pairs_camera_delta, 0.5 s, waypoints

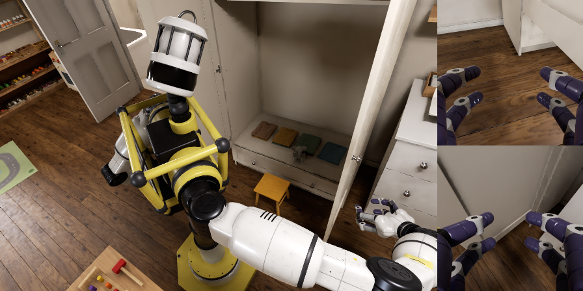R 749 324 1289, -8 -11 99, 95 -31 4, 62, tips 29 -44 235, 29 44 234, -29 44 235, -29 -44 235. L -227 192 2197, 71 -12 69, 65 49 -58, 117, tips 29 71 234, 29 -71 234, -29 -71 235, -29 72 235. Camera 1881, -15 -71 -68

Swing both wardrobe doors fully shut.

R: position x=-5 y=-1 z=+69 rotation rx=+3.1 ry=+8.5 rz=+6.8 thumb thumb_x=+0 thumb_y=+1 thumb_z=+0 index index_x=+0 index_y=+0 index_z=+0 middle middle_x=+0 middle_y=+0 middle_z=+0 ring ring_x=+0 ring_y=+0 ring_z=+0 | L: position x=+34 y=-54 z=-32 rotation rx=+3.2 ry=+0.0 rz=-4.4 grip=+1 thumb thumb_x=+0 thumb_y=-1 thumb_z=+0 index index_x=+0 index_y=+0 index_z=+0 middle middle_x=+0 middle_y=+0 middle_z=+0 ring ring_x=+0 ring_y=+0 ring_z=+0
